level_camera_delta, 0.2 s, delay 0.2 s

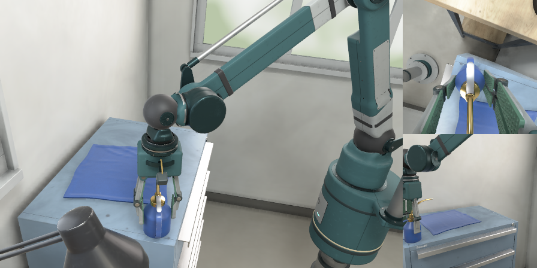R -65 647 719, 0 100 0, -99 0 -16, 75. Camera 718, 4 48 88, 100 -9 0

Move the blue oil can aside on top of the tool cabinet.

R500464500500500500485
